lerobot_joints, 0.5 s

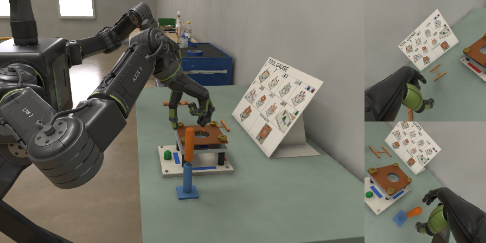R joints 80 61 -54 122 75 -88 41, 446 -225 216, 0 0 -100, 97 26 0, 55, tips 15 12 124, 24 82 125, 7 82 125, -10 40 66, -22 39 59. L joints 92 61 -62 121 75 -96 55, 445 247 249, 0 0 -100, -100 0 0, 28, tips 15 -17 125, 15 -77 126, 6 -43 74, -10 -40 66, -21 -39 59. Torso joints 393. Base. Camera 318 -952 517, 14 92 -37, 99 -14 2
{"right_j1.pos": 80.4, "right_j2.pos": 61.3, "right_j3.pos": -54.5, "right_j4.pos": 122.3, "right_j5.pos": 75.0, "right_j6.pos": -88.4, "right_j7.pos": 41.3, "right_grip.pos": 57, "right_thumb_x.pos": 15.0, "right_thumb_y.pos": 12.0, "right_thumb_z.pos": 124.4, "right_index_x.pos": 24.3, "right_index_y.pos": 81.6, "right_index_z.pos": 125.3, "right_middle_x.pos": 6.6, "right_middle_y.pos": 81.7, "right_middle_z.pos": 125.5, "right_ring_x.pos": -9.8, "right_ring_y.pos": 40.2, "right_ring_z.pos": 65.9, "right_little_x.pos": -21.7, "right_little_y.pos": 39.4, "right_little_z.pos": 59.4, "left_j1.pos": 92.1, "left_j2.pos": 61.5, "left_j3.pos": -61.6, "left_j4.pos": 121.3, "left_j5.pos": 74.7, "left_j6.pos": -95.8, "left_j7.pos": 55.0, "left_grip.pos": 29, "left_thumb_x.pos": 15.3, "left_thumb_y.pos": -16.7, "left_thumb_z.pos": 124.6, "left_index_x.pos": 15.1, "left_index_y.pos": -76.6, "left_index_z.pos": 125.5, "left_middle_x.pos": 6.1, "left_middle_y.pos": -43.3, "left_middle_z.pos": 73.9, "left_ring_x.pos": -9.9, "left_ring_y.pos": -40.0, "left_ring_z.pos": 66.0, "left_little_x.pos": -21.3, "left_little_y.pos": -39.0, "left_little_z.pos": 59.3, "t1.pos": 392.8, "forward.pos": 0.0, "left.pos": 0.0, "turn_left.pos": 0.0}

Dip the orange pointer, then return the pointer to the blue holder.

{"right_j1.pos": 82.9, "right_j2.pos": 71.0, "right_j3.pos": -48.4, "right_j4.pos": 124.1, "right_j5.pos": 85.4, "right_j6.pos": -90.8, "right_j7.pos": 35.6, "right_grip.pos": 57, "right_thumb_x.pos": 15.1, "right_thumb_y.pos": 12.1, "right_thumb_z.pos": 124.4, "right_index_x.pos": 24.2, "right_index_y.pos": 81.7, "right_index_z.pos": 125.3, "right_middle_x.pos": 6.6, "right_middle_y.pos": 81.8, "right_middle_z.pos": 125.4, "right_ring_x.pos": -9.9, "right_ring_y.pos": 40.1, "right_ring_z.pos": 65.3, "right_little_x.pos": -20.8, "right_little_y.pos": 38.7, "right_little_z.pos": 59.3, "left_j1.pos": 92.0, "left_j2.pos": 61.5, "left_j3.pos": -61.6, "left_j4.pos": 121.2, "left_j5.pos": 74.6, "left_j6.pos": -95.7, "left_j7.pos": 54.9, "left_grip.pos": 29, "left_thumb_x.pos": 14.7, "left_thumb_y.pos": -16.8, "left_thumb_z.pos": 124.6, "left_index_x.pos": 15.0, "left_index_y.pos": -76.3, "left_index_z.pos": 125.5, "left_middle_x.pos": 6.2, "left_middle_y.pos": -43.4, "left_middle_z.pos": 73.8, "left_ring_x.pos": -9.9, "left_ring_y.pos": -40.0, "left_ring_z.pos": 65.8, "left_little_x.pos": -20.6, "left_little_y.pos": -39.1, "left_little_z.pos": 58.9, "t1.pos": 392.8, "forward.pos": -0.1, "left.pos": 0.1, "turn_left.pos": 0.0}
